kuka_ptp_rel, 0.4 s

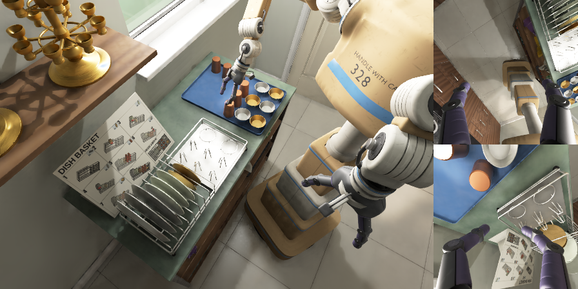R joints 43 90 -90 124 -19 -32 26, 300 -449 1029, 47 0 -89, 24 96 13, 57, tips 0 -37 146, 0 37 147. L joints 130 6 -121 71 -82 46 -124, 440 172 1338, 0 0 -100, 0 -100 0, 126, tips 0 75 146, 0 -74 147. Torso joints 733. Base. Camera 728 179 1848, -28 -45 -85, -86 52 1

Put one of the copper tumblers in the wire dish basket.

R: PTP_REL {A1 -8.59, A2 2.18, A3 -7.80, A4 -2.30, A5 18.36, A6 0.38, A7 -19.23}
R: GRIP(63.5)
R: SET_thumb({thumb_x 0.0, thumb_y -2.0, thumb_z 0.0})
R: SET_index({index_x 0.0, index_y 1.6, index_z 0.0})
L: PTP_REL {A1 -0.07, A2 -0.11, A3 -0.17, A4 -0.26, A5 0.03, A6 0.11, A7 -0.18}
